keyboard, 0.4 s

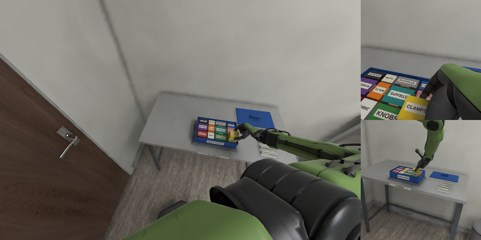R 336 676 417, -53 84 10, 18 -1 98, 27, tips 15 17 124, 15 74 125, 6 45 66, -10 42 59. Base. Head -25 52. Camera 803, 0 79 61, 100 0 0

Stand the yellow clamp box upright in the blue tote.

> f7 x15
